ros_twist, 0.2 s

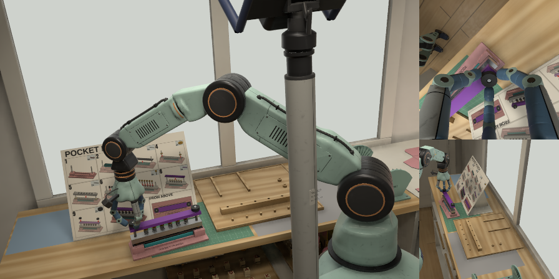R 452 443 110, 1 0 -100, 99 12 1, 30, tips 0 -23 146, 20 11 146, -20 11 146. Base. Camera -601 646 787, 84 -38 -38, -44 -90 -7

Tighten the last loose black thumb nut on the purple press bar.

twist: {linear: {x: 0.000, y: 0.000, z: 0.000}, angular: {x: 0.00, y: -0.01, z: 2.07}}
gripper: {position: 0.030}
thumb: {thumb_x: 0.000, thumb_y: 0.000, thumb_z: 0.000}
index: {index_x: 0.000, index_y: 0.000, index_z: 0.000}
middle: {middle_x: 0.000, middle_y: 0.000, middle_z: 0.000}
cmd_vel: {linear: {x: 0.000, y: 0.000}, angular: {z: 0.00}}
